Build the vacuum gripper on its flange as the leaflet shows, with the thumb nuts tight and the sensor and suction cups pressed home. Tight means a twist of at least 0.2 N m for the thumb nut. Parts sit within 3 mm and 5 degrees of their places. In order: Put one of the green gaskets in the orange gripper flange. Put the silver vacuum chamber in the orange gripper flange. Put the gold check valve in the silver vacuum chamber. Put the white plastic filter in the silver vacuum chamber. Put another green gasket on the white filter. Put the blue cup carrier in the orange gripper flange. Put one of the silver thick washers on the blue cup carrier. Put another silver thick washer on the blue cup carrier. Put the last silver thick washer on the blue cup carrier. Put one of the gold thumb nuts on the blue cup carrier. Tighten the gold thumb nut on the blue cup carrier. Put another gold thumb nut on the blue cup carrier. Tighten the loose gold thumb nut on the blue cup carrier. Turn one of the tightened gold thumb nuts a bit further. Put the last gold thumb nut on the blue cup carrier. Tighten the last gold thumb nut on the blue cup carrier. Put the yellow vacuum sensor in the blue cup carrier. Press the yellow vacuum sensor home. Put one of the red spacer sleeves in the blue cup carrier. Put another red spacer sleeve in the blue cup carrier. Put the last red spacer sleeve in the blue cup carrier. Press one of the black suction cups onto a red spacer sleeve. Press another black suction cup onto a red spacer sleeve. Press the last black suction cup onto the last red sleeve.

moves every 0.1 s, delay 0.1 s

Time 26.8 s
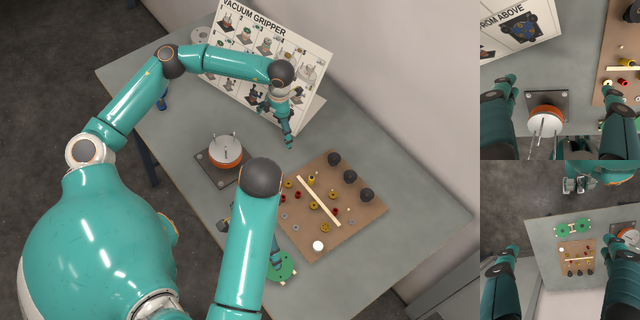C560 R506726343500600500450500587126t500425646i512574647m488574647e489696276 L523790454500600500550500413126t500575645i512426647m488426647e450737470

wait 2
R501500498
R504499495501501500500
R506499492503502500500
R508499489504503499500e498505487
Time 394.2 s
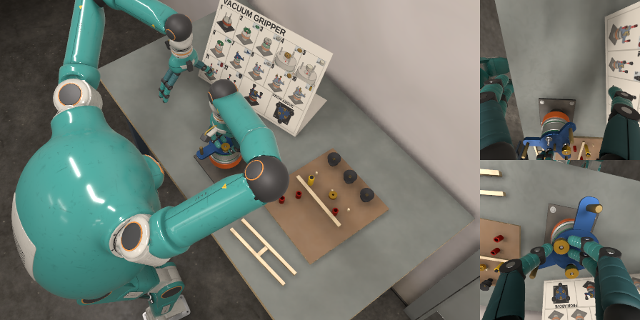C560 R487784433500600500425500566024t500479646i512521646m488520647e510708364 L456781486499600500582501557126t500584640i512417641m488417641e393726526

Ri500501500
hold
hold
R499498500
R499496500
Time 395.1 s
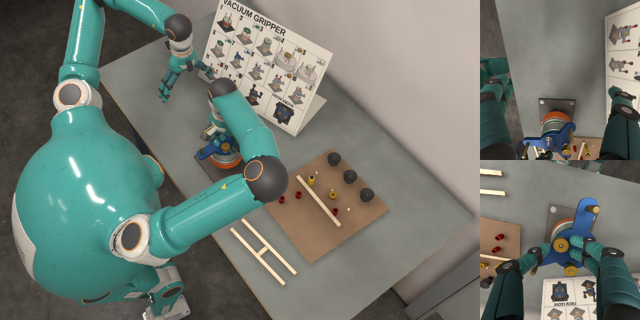C560 R487783433500600500423500563030t500476646i512523646m488523647e510707364 L456781486499600500582501557126t500584640i512417641m488417641e393726526

R500500501500463500500
R500500501500454500500
R500500501500450500500
R500500500500450500500e506510501
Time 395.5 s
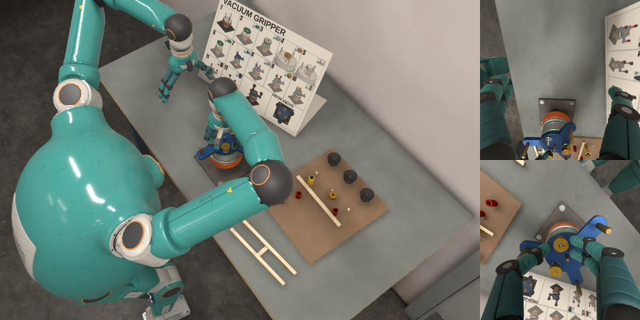C560 R487782434500600500401500510030t500476646i512523646m488523647e513711364 L456781486499600500582501557126t500584640i512417641m488417641e393726526

R500500501500450500500
R500500501500450500500
R500501500500450500500
R500500500500450500500
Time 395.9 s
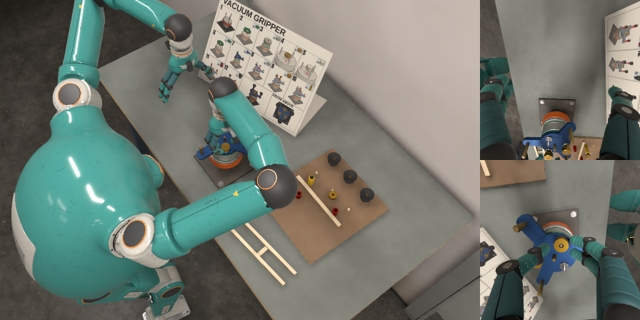C560 R487782434500600500420500440030t500476646i512523646m488523647e516717365 L456781486499600500582501557126t500584640i512417641m488417641e393726526

R499500500500450500500e504509502
R499500501500450500500 Le500502501
R499500501500450500500
R499501500500450500500
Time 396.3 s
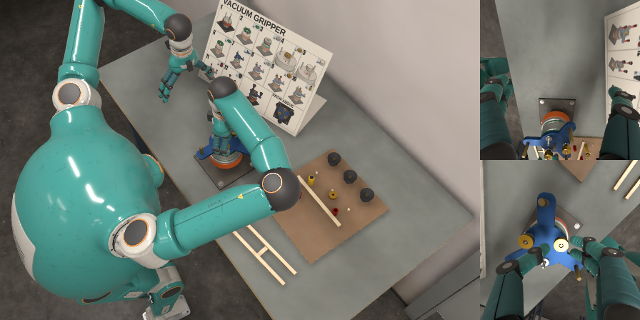C560 R486782434500600500482500402030t500476646i512523646m488523647e518721366 L456781486499600500582501557126t500584640i512417641m488417641e393726526

R499499500500450500500e503508501
R499501499500451500500
R500500500500458500500
R500500500500468500500
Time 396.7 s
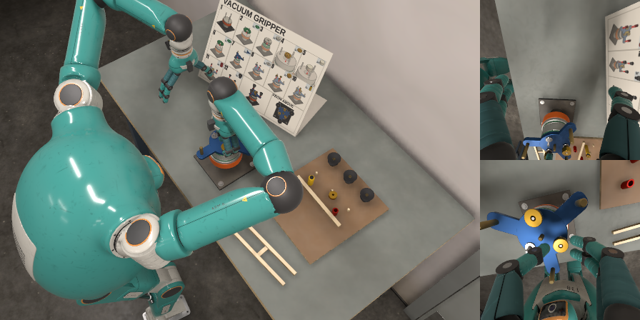C560 R486783434500600500551500414030t500476646i512523646m488523647e519726367 L456781486499600500582501557126t500584640i512417641m488417641e394727526

R500503500500481500500
R500505500
R500505500
R500505500
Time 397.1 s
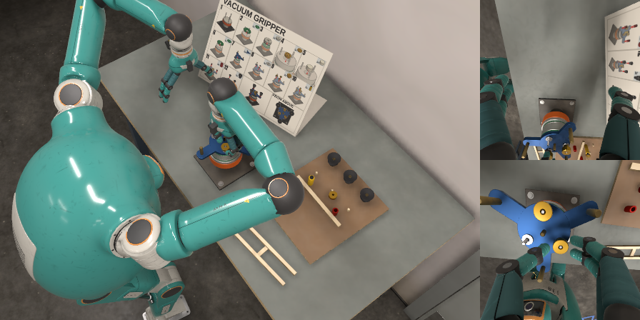C560 R486784434500600500570500429030t500476646i512523646m488523647e520729367 L456781486499600500582501557126t500584640i512417641m488417641e394727526

hold
hold
hold
Rt500506500i500495500m500495500
hold
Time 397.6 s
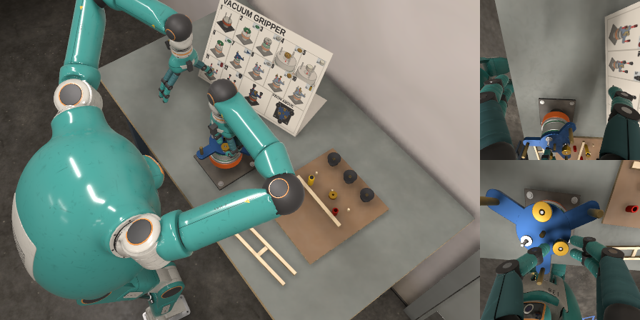C560 R486785434500600500570500428030t500476646i512523646m488523647e520729367 L456781486499600500582501557126t500584640i512417641m488417641e394727526

Rt500506500i500495500m500495500
Rt500506500i500495500m500495500
Rt500500499i500495500m500495500
Rt500500499i500495500m500499500
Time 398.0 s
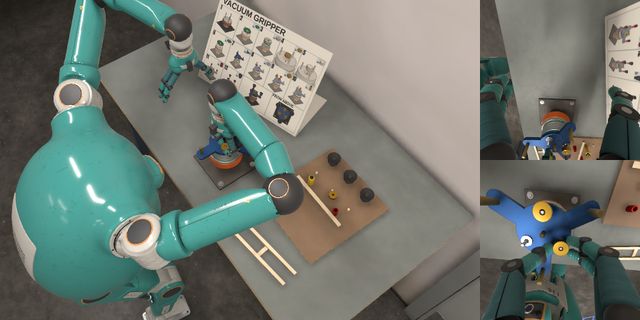C560 R486785434500600500570500428019t500481646i512517647m488518647e520729367 L456781486499600500582501557126t500584640i512417641m488417641e394727526

Rt500508497i500497498m500496498
Rt500519493i500490496m500488496
Rt500527488i500484493m500482493
Rt500521491i500487495m500485494
Rt500521490i500486494m500484493
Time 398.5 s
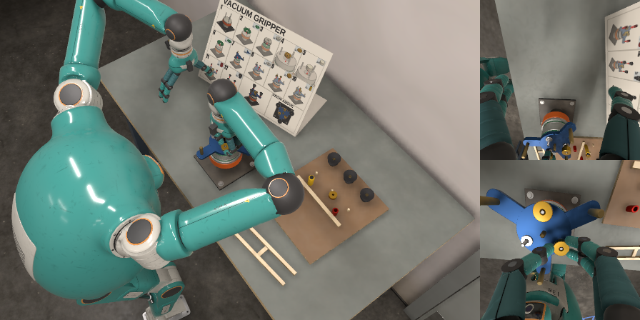C560 R486785434500600500570500428016t500483645i512516646m488517647e520729367 L456781486499600500582501557126t500584640i512417641m488417641e394727526

Rt500523488i500484493m500482492
R500500499500505500500t500526487i500482492m500480492
R501500500500513500500t500527486i500481492m500480491
R501500500500522500500
R501500499500530500500m500479491e497491498
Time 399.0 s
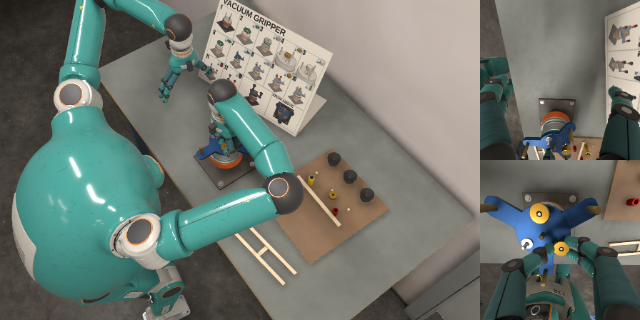C560 R486785434500600500560500420015t500484645i512515646m488516646e520729367 L456781486499600500582501557126t500584640i512417641m488417641e394727526

R501500499500535500500
R501500499500536500500
R501500499500536500500
R501500500500536500500
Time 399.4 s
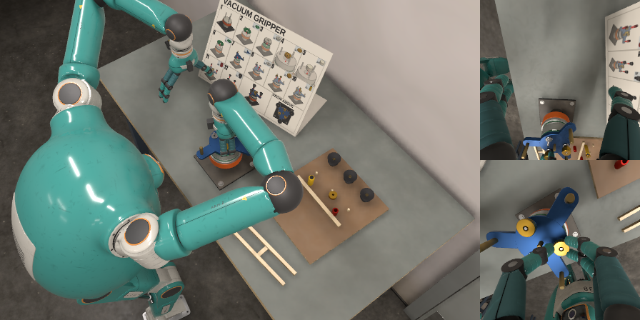C560 R486785434500600500513500401015t500483645i512515646m488516646e519726366 L456781486499600499582501557126t500584640i512417641m488417641e394726526

R500500500500536500500e496490499
R500500500500535500500
R500500500500536500500
R500500500500536500500
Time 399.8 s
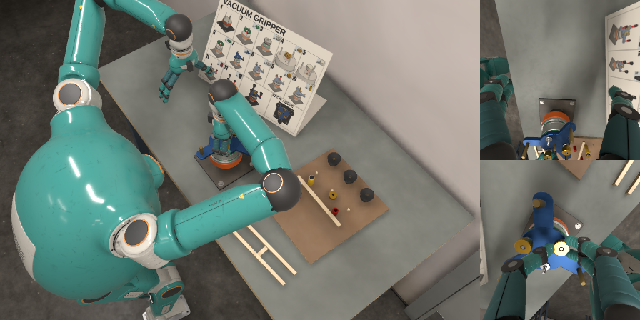C560 R487785434500600500461500408015t500484645i512515646m488516646e518722366 L456781486499600500582501557126t500584640i512417641m488417641e394726526

R500500500500536500500
R500500500500536500500
R500500500500532500500e495491499
R500500500500527500500 Le499500500
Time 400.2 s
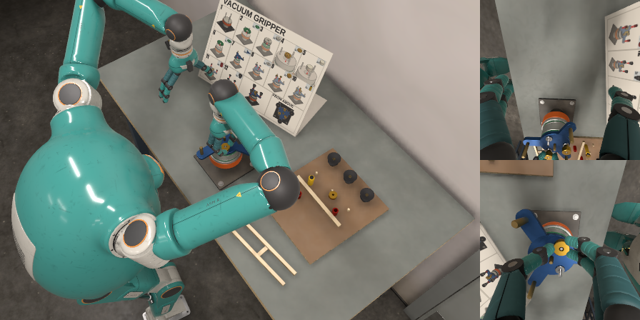C560 R487785434500600500420500440015t500484645i512515646m488516646e517720365 L456781486499600500582501557126t500584640i512417641m488417641e394726526

R500499500500518500500
hold
hold
R500500501500500500500
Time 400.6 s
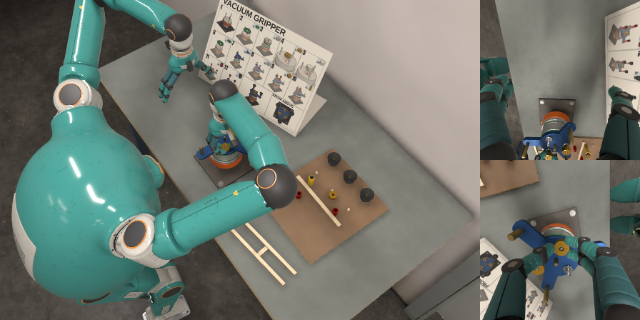C560 R487785434499600500409500459015t500484645i512515646m488517646e515717365 L456781486499600500582501557126t500584640i512417641m488417641e393726526

hold
R500500500500503500500
R500500500500509500500
R500500500500516500500
R500500500500520500500
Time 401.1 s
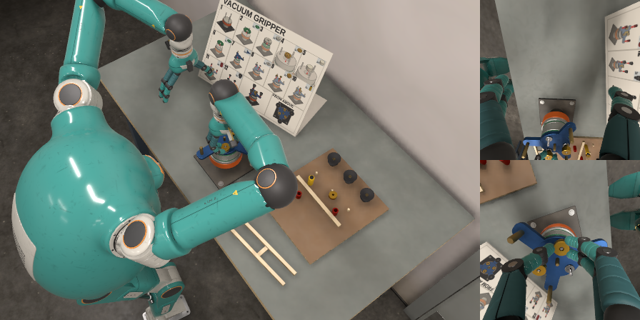C560 R487785434499600500405499467015t500484645i512515646m488517646e515716365 L456781486499600500582501557126t500584640i512417641m488417641e393726526

R500500500500523499500
R500500501500524499500
R500500501500524500500
R500500501500524500500
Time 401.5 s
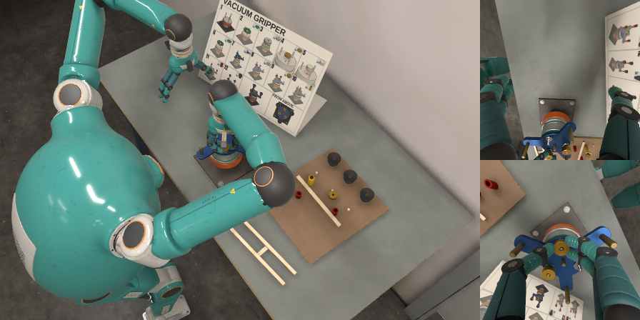C560 R487785433500600500400500501015t500484645i512515646m488516646e514714365 L456781486499600500582501557126t500584640i512417641m488417641e393726526

R500500501500525500500
R500500501500525500500
R500500501500522500500
R500500501500518500500
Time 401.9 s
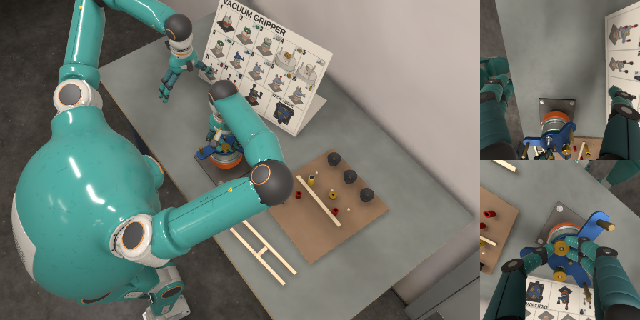C560 R487785433500600500407500537015t500484645i512515646m488516646e513712365 L456781486499600500582501557126t500584640i512417641m488417641e393726526

R500500501500512500500
hold
hold
Rt500520491i500485494m500484494
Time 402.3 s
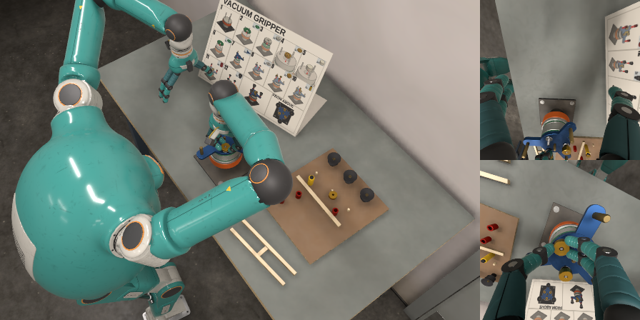C560 R487785433500600500413500550016t500483645i512516646m488517646e512711365 L456781486499600500582501557126t500584640i512417641m488417641e393726526

Rt500507497i500495498m500494498
Rt500499500i500501500m500501500
Rt500498500i500502500m500502500
Rt500497500i500503500m500503500
Rt500497500i500504500m500504500
R500500500t500495500i500505500m500505500
Rm500503500
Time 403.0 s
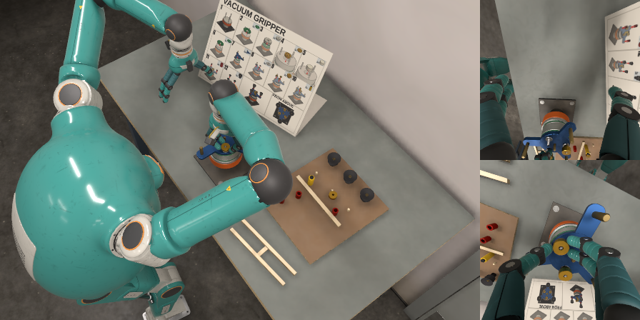C560 R487785434500600500413500550023t500480645i512519646m488520646e512711365 L456781486499600500582501557126t500584640i512417641m488417641e393726526

Rt500498500
hold
hold
R500498500
R500496500
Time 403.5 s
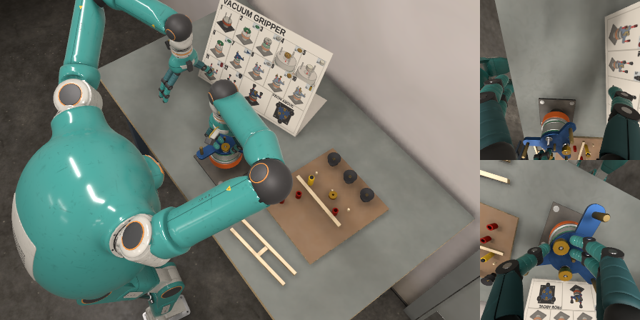C560 R487785433500600500413500549030t500476645i512523646m488523647e512711365 L456781486499600500582501557126t500584640i512417641m488417641e393726526

R500495500
R500496500500498500500
R500497500501487500500
R500499500501474500500
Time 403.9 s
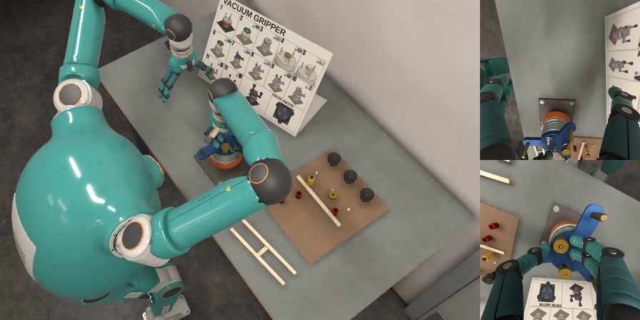C560 R487783433500600500412500548030t500476645i512523646m488523647e512710364 L456781486499600500582501557126t500584640i512417641m488417641e393726526

R501500500500460500500e504507501
R500501501499451500500
R500500501500448500500
R500500501500447500500
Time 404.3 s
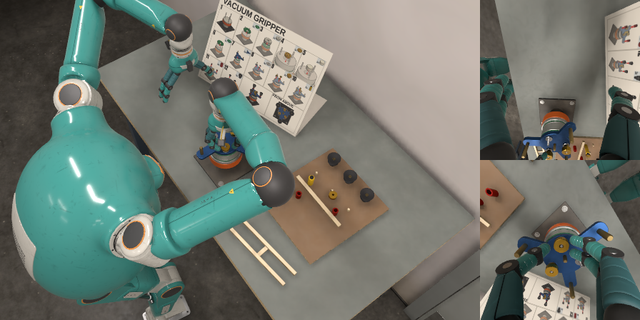C560 R487783434500600500400500496030t500476645i512523646m488523647e514714365 L456781486499600500582501557126t500584640i512417641m488417641e393726526

R500500500500447500500
R500501501500446500500e505511502
R499501501500446500500
R499500500500447500500
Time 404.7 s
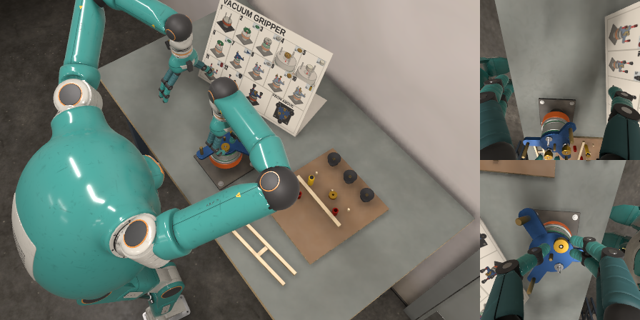C560 R487783434500600500426500433030t500476645i512523646m488523647e517719365 L456781486499600500582501557126t500584640i512417641m488417641e394726526

R499499500501447500500
R499500500500446500500e504510502
R499501500500447500500
R499500500500448500500
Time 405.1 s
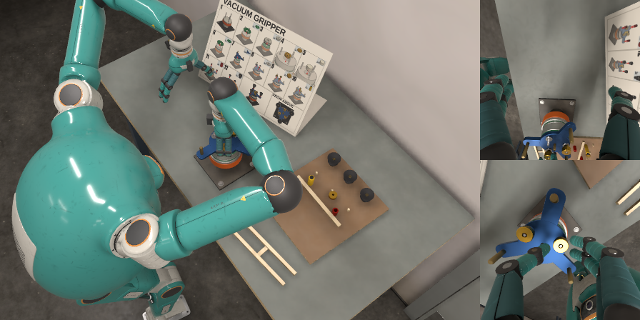C560 R486783434499600500495500400030t500476645i512523646m488523647e519724366 L456781486499600500582501557126t500584640i512417641m488417641e393726526

R500500500500456500500
R500500500500465500500e502505501
R500503500500480500500
R500504500
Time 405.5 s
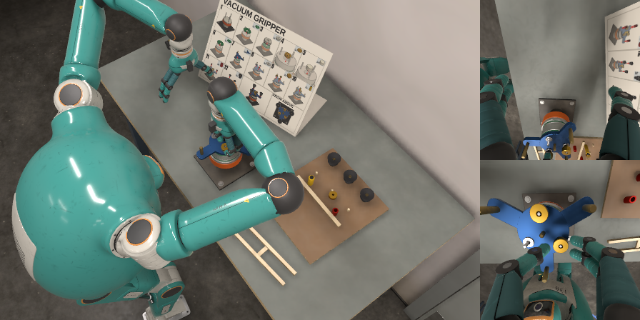C560 R486783434500600500565500424030t500476645i512523646m488523647e520728367 L456781486499600500582501557126t500584640i512417641m488417641e394727526

R500504500
R500504500
hold
hold
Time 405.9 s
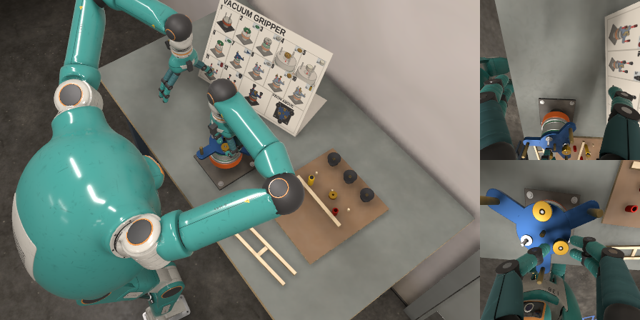C560 R486785434500600500570500428030t500476645i512523646m488523647e520729367 L456781486499600500582501557126t500584640i512417641m488417641e394727526

hold
Rt500505500i500495500m500495500
hold
Rt500505500m500495500
Rt500505500i500495500m500495500
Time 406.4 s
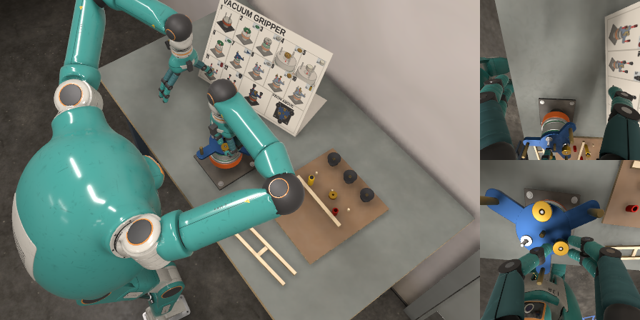C560 R486785434500600500570500428023t500479645i512520646m488520647e520729367 L456781486499600500582501557126t500584640i512417641m488417641e394727526

Rt500500499i500495500m500495500
Rt500499500m500500499
Rt500506498i500497499m500496498
Rt500518494i500490496m500489496
Rt500526488i500484493m500482493
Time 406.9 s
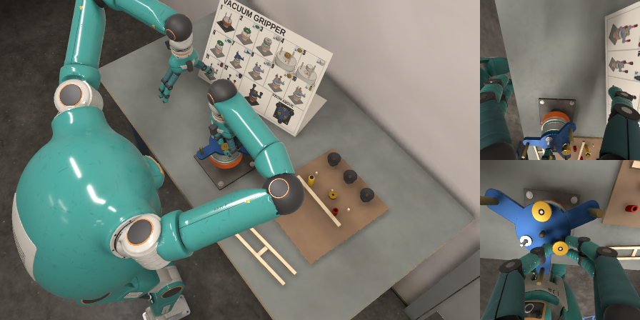C560 R486785433500600500570500428018t500481645i512516647m488517646e520729367 L456781486499600500582501557126t500584640i512417641m488417641e394727526

Rt500520491i500487494m500485494
R500500499i500486494m500484494
Rt500519491
R500500499500504500500t500521490i500485494m500483494
R500500499500511500500t500524489i500483493m500481493
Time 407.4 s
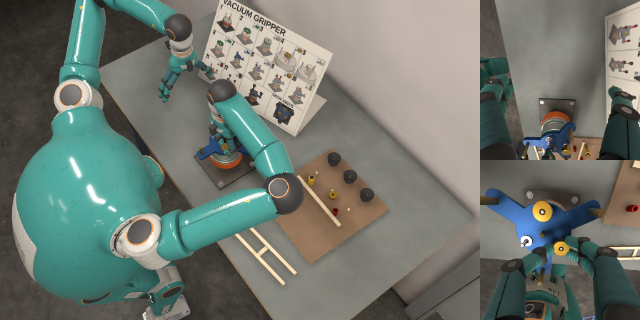C560 R486785434500600500569500428016t500483645i512515646m488516646e520729367 L456781486499600500582501557126t500584640i512417641m488417641e394727526

R500500499500518500500t500526487i500481492m500479492
R501500499500525500500m500479491
R501500500500529500500
R500500500500529500500
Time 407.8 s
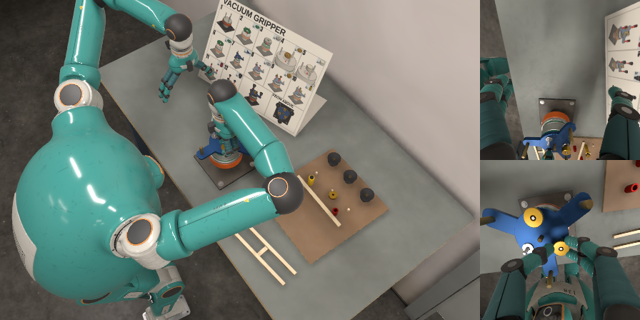C560 R486785434500600500545500411015t500483645i512515646m488516646e520728367 L456781486499600500582501557126t500584640i512417641m488417641e394727526

R500500500500530500500
R500500499500530500500e497491498
R500500499500529500500
R500500500500529500500
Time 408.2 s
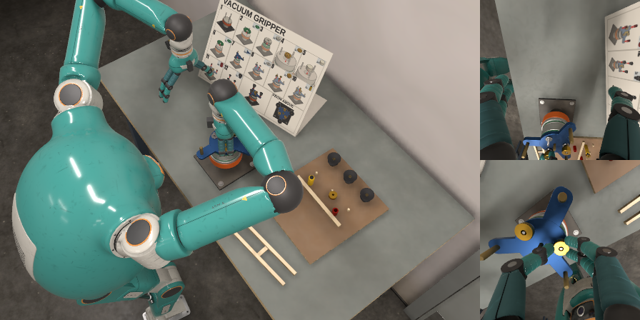C560 R486785434500600500503500400015t500483645i512515646m488516646e519726367 L456781486499600500582501557126t500584640i512417641m488417641e394726526

R500500500500530500500
R500500499500529500500
R500500499500529500500
R500500500500530500500
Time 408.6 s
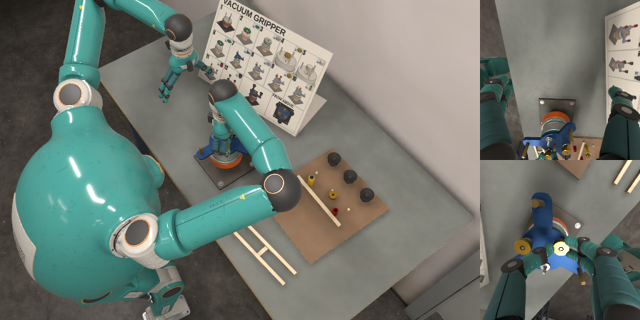C560 R486785434499600500461500408015t500483645i512515646m488516646e518723366 L456781486499600500582501557126t500584640i512417641m488417641e393726526

R500500500500527500500e496491499
R500500500500522500500
R500500500500515500500
R500500500500507500500
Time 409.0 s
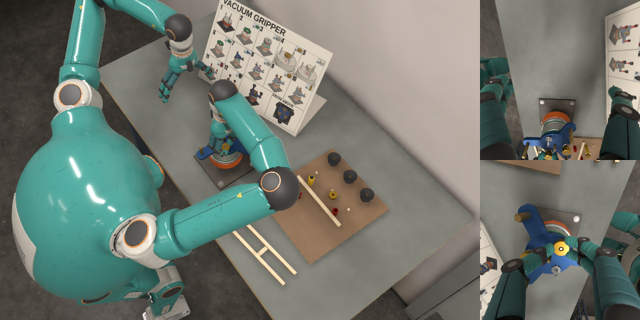C560 R487785434499600500431500428015t500483645i512515646m488516646e517720366 L456781486499600500582501557126t500584640i512417641m488417641e394726526

hold
hold
R500500500500506500500
R500499500500512500500
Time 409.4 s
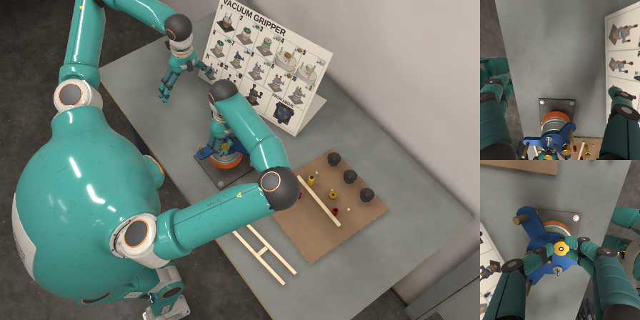C560 R487785434499600500428500431015t500483645i512515646m488516646e517720365 L456781486499600500582501557126t500584640i512417641m488417641e393726526

R500499500500517500500
R500500500500521500500
R500500500500522500500
R500499500500521500500
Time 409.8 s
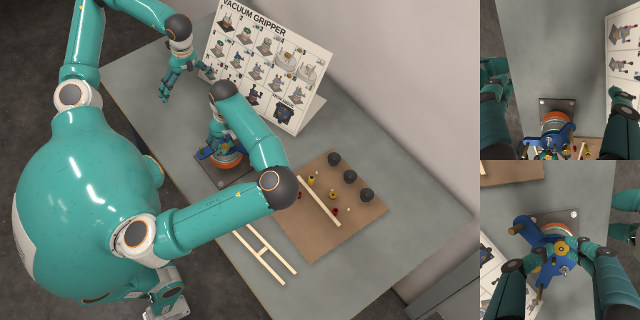C560 R487785434499600500412499452015t500483645i512515646m488516646e517719365 L456781486499600500582501557126t500584640i512417641m488417641e393726526

R500499500500518500500
R500500500500515499500
R500500500500509499500
R500499500500503500500
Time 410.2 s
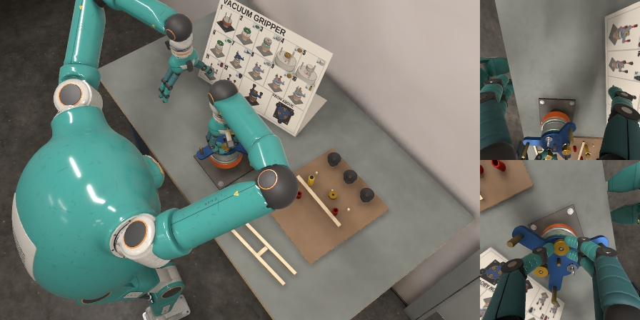C560 R487785434500600500403500475015t500483645i512515646m488516646e516717365 L456781486499600500582501557126t500584640i512417641m488417641e393726526

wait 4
R500499501
hold
hold
R500499501500506500500
